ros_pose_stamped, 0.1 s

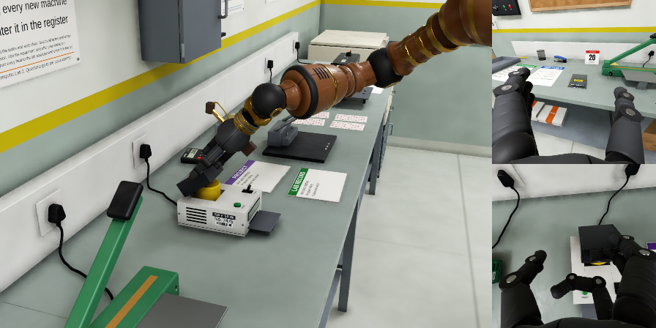R 520 -623 176, 47 -47 -75, -71 -71 0, 91, tips 0 -54 145, 23 59 147, 0 55 146, -23 -22 97. L 665 258 204, 85 -52 -7, -52 -85 -9, 126, tips 0 76 145, 23 -74 147, 0 -74 147, -23 -74 147. Camera 944 443 657, -41 -82 -39, -90 44 1
right_pose: {position: {x: 0.5202, y: -0.6230, z: 0.1765}, orientation: {x: 0.864, y: -0.357, z: 0.328, w: 0.137}}
right_gripper: {position: 0.0914}
right_thumb: {thumb_x: 0.0000, thumb_y: -0.0544, thumb_z: 0.1449}
right_index: {index_x: 0.0230, index_y: 0.0592, index_z: 0.1468}
right_middle: {middle_x: 0.0000, middle_y: 0.0547, middle_z: 0.1460}
right_ring: {ring_x: -0.0230, ring_y: -0.0217, ring_z: 0.0975}
left_pose: {position: {x: 0.6646, y: 0.2576, z: 0.2038}, orientation: {x: 0.696, y: -0.228, z: 0.664, w: 0.155}}
left_gripper: {position: 0.1261}
left_thumb: {thumb_x: 0.0000, thumb_y: 0.0758, thumb_z: 0.1449}
left_index: {index_x: 0.0230, index_y: -0.0741, index_z: 0.1465}
left_middle: {middle_x: 0.0000, middle_y: -0.0741, middle_z: 0.1465}
left_ring: {ring_x: -0.0230, ring_y: -0.0741, ring_z: 0.1465}

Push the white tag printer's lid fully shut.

right_pose: {position: {x: 0.5046, y: -0.6069, z: 0.1596}, orientation: {x: 0.864, y: -0.358, z: 0.326, w: 0.136}}
right_gripper: {position: 0.0913}
right_thumb: {thumb_x: 0.0000, thumb_y: -0.0541, thumb_z: 0.1449}
right_index: {index_x: 0.0230, index_y: 0.0589, index_z: 0.1468}
right_middle: {middle_x: 0.0000, middle_y: 0.0547, middle_z: 0.1470}
right_ring: {ring_x: -0.0230, ring_y: -0.0216, ring_z: 0.0974}
left_pose: {position: {x: 0.6646, y: 0.2577, z: 0.2037}, orientation: {x: 0.696, y: -0.228, z: 0.663, w: 0.155}}
